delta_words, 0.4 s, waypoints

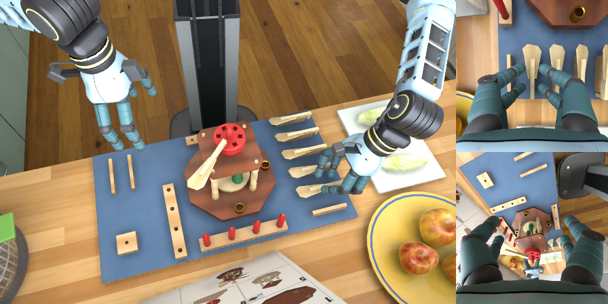R -164 495 366, 18 98 -1, 7 0 100, 99, tips 19 -58 131, 19 58 131, -19 58 131, -19 -58 131. L 212 675 328, -44 89 -12, -25 0 97, 20, tips 19 18 131, 19 -18 131, -19 -18 131, -19 18 131. Base. Camera 738, 0 86 51, 100 0 0

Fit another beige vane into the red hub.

R right 0 close 1t500500500i500499500m500500500r500501500 L down 4 away 1 close 1i500500500m500500500r500500500
